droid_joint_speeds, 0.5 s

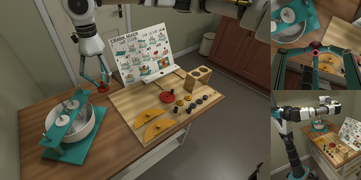R joints 87 45 -83 90 -93 95 -7, 546 -182 241, -1 0 -100, -62 -79 1, 16, tips 0 -15 199, 12 7 199, -12 7 199. Torso joints 493. Base. Camera 216 132 616, 35 -62 -70, -89 -45 -5

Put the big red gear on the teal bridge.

[0.07, -0.61, -0.01, -0.75, -0.04, 0.03, -0.29, 0.99, 0.000, 0.000, 0.000, 0.000, 0.000, 0.000, 0.000, 0.000, 0.000, 0.000, 0.000, 0.000, 0.000]
